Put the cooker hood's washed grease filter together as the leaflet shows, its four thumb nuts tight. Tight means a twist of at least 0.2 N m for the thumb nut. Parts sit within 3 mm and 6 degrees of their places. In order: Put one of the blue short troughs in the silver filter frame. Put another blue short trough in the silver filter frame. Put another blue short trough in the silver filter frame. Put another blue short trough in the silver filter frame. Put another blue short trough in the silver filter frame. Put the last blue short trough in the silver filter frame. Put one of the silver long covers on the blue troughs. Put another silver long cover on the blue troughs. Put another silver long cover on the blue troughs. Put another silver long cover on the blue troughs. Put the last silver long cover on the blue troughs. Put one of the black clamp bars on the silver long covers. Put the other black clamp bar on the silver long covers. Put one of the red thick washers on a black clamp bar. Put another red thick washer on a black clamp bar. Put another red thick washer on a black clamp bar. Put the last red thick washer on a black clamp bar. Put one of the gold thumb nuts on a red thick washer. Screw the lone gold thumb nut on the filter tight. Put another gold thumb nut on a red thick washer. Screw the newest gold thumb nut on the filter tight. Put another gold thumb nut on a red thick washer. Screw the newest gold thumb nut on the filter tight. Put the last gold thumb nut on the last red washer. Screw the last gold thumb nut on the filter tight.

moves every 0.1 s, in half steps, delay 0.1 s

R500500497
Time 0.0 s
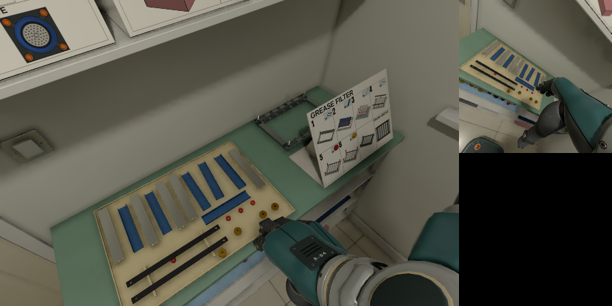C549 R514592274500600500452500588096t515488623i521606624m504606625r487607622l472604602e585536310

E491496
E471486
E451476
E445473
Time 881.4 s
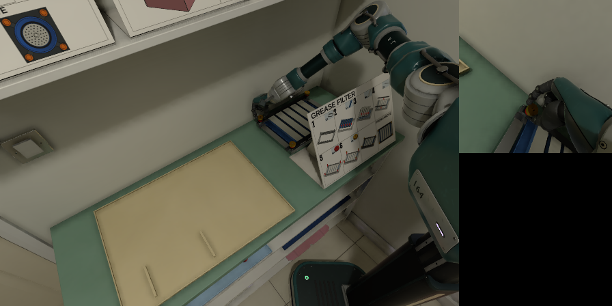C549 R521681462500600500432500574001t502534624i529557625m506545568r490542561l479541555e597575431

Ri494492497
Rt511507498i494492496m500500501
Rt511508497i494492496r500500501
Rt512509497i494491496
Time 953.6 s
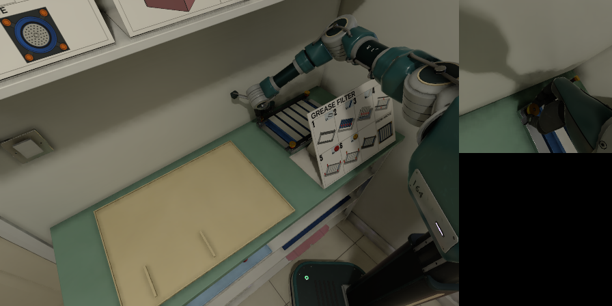C549 R521683462500600500535500594009t515529624i515563626m506545563r490543556l478542551e577582429

Rt500499500i499501500
Rt501499499i500502499
Rt501498499i500502499
Rt501493500i500507500m500499503r500499502l500499501
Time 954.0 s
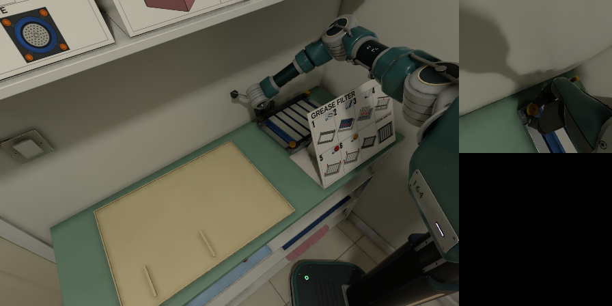C549 R521682462500600500536500593013t514527624i515566626m506545563r490543556l478542551e577582429

Rt501494500i500506500m500500504r500498506l501498505
Rt500497501m500500506r500499504l500498504
Rm500500506r500497504l501498504
R502500496500498500500m500500506r500498504l501499504
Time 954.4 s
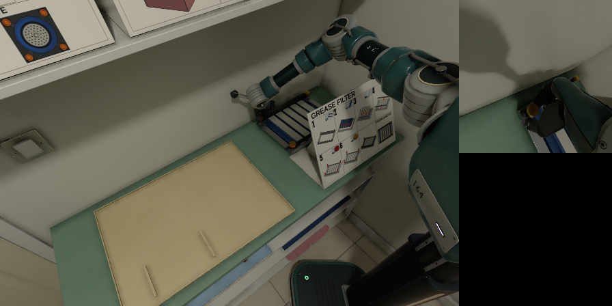C549 R521682462500600500536500593022t515521624i515572625m506544567r490542560l478540554e577582429

R502498496500494500500m500499504
R502498498500492500500m500500502l500500503
R502498498500490500500m500500502r500500502
R504498498500490500500
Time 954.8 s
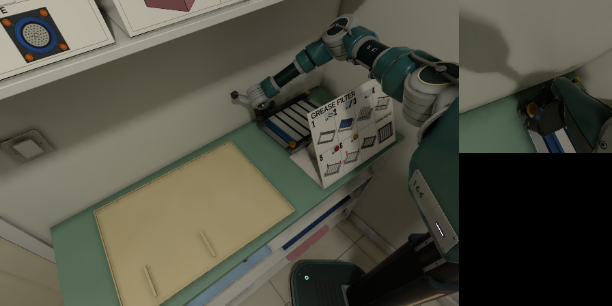C549 R521682462500600500532500595021t515522625i515572625m506543573r490540564l479539558e578582429

R504498498r500501501
Rr500501501
hold
hold
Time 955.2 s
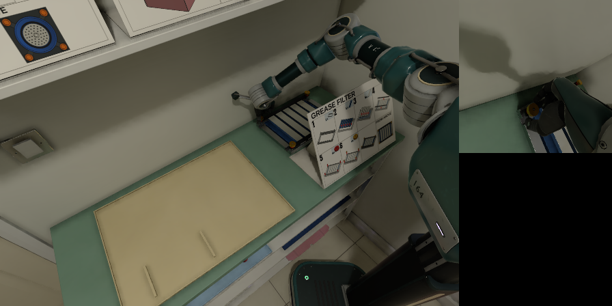C549 R521683462500600500528500596021t515522625i515572625m506544574r490540566l479539559e579581430

hold
R502498498500492500500
R502498498500484500500
R504498498500476500500
R502498496500468500500
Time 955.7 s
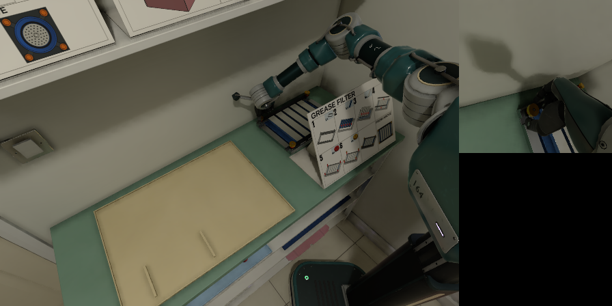C549 R521683462500600500521500598021t515522625i515572625m506544574r490540566l479539559e580581430

R502498496500464500500
R502498498500464500500
R502498498500466502500
R502498496500466502500
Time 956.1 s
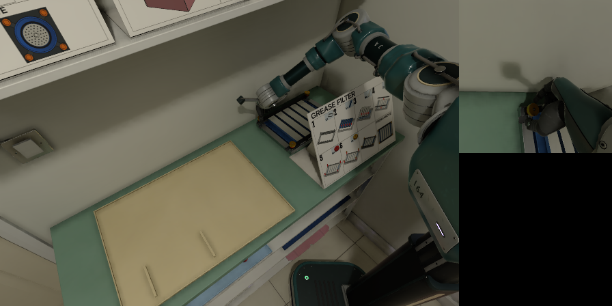C549 R521683462501600500495500600021t515522625i515572625m506544574r490540566l479539559e585579431

R502498496500464500500
R502498498500464500500
R502498498500466500500
R502498498500466502500
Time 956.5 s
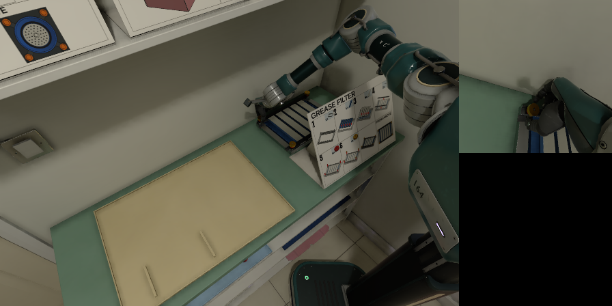C549 R521683462501600500469500595021t515522625i515572625m506544574r490540566l479539559e589578431

R502498498500464502500
R504498498500464500500
R504498498500466500500
R502498498500466502500
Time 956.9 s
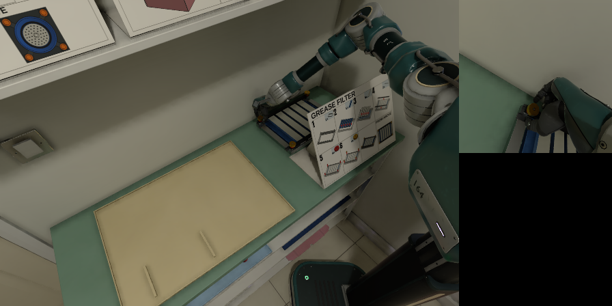C549 R521683462501600500446501584021t515522625i515572625m506544574r490540566l479539559e593576431

R500498498500470502500
R502498498500476500500
R502498498500482500500
R502498498500488500500
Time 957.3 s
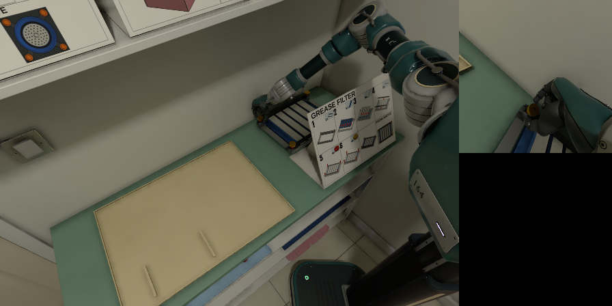C549 R521683462500600500430500571021t515522625i515572625m506544574r490540566l479539559e595575431

hold
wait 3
R502500496
hold
hold
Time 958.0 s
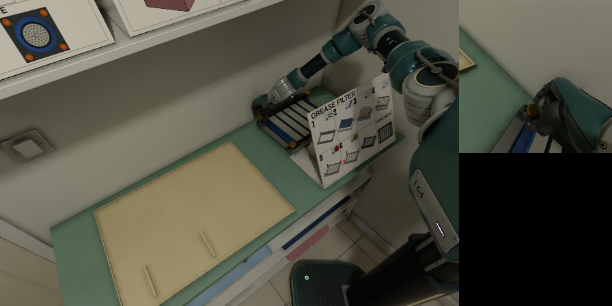C549 R521683462500600500427500568021t515522625i515572625m506544574r490540566l479539559e596575431

hold
Rt500506500i500495500
hold
Rt500506500i500495500
Rt500505500i500495500
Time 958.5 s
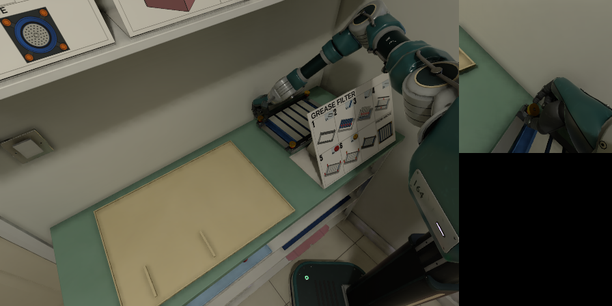C549 R521683462500600500427500568015t515526625i515568625m506544574r490540566l479539559e596575431

Rt500500499i500495500
Rt500501500i500499500
R502500500t501513497i501489497m500500499r500500499l500500499
Rt502525492i503478492m500500497r500500497l501500497
R504498498t504533487i505471488
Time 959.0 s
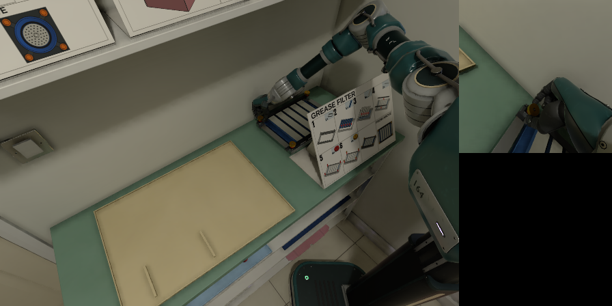C549 R521683462500600500427500568012t515527625i515565625m506544574r490540566l479539559e596575431

Rt503531487m500500497r500500497l501501497
Rt502531487i505471487m500500497r500500497l501500498
Rm500500497l500500498
Rm500500497r500500497l500500498
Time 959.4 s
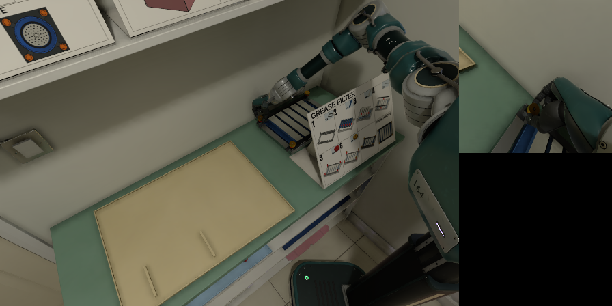C549 R521683462500600500427500568009t516530624i515565625m506544570r490540562l479539556e596575431

hold
Rt503530488i501473488m500500497r500500497l500501498
hold
Rm500500497r500501498l500501498
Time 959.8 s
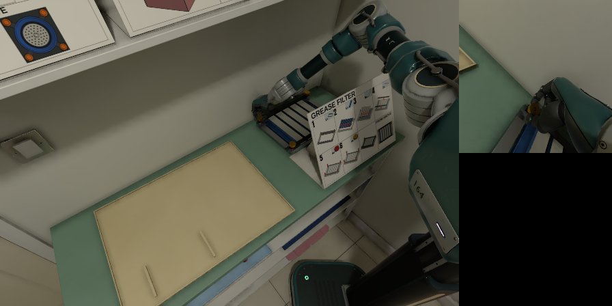C549 R521683462500600500427500568008t515530624i519563625m506544567r491540559l479540553e596575431

hold
Rm500501498r499501499l500501499
hold
hold
R506498504502506500500m500500499r500501499
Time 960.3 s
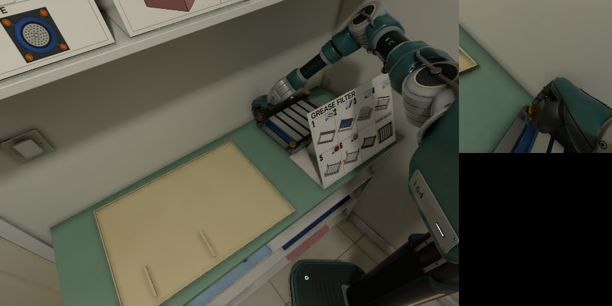C549 R520683461500600499427501568008t515530624i515563624m506545563r490541557l478541551e595575431

R506498504502512500500
R506498504502516500500
R508498504500516500500
R508498504500516500500
